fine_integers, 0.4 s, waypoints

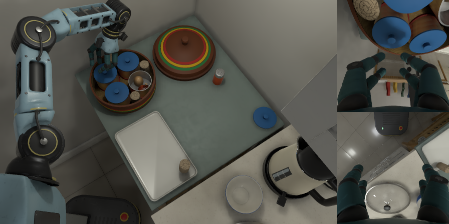R 349 15 1098, 0 0 -100, 0 100 0, 112, tips 19 -66 131, 19 66 131, -19 66 131, -19 -66 131. L 77 627 993, -36 -45 -82, 78 -62 0, 29, tips 18 22 131, 19 -22 131, -19 -22 131, -19 22 131. Base. Camera 384 93 1898, -4 38 -93, 100 10 0
34883,1481,109820,-3,-31387,8,11170,1857,-6584,13116,1857,6568,13122,-1857,6568,13122,-1857,-6568,13122,7702,62685,99343,24960,12049,-7884,2862,1847,2240,13095,1857,-2243,13087,-1857,-2214,13096,-1857,2222,13098,0,0,0

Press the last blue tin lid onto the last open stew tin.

34708,1676,109867,0,-31402,17,11170,1857,-6583,13117,1857,6567,13123,-1857,6567,13123,-1857,-6567,13123,7558,62812,99226,24951,12032,-7879,2864,1852,2218,13090,1857,-2231,13093,-1857,-2198,13136,-1857,2193,13105,-2636,4882,-1524
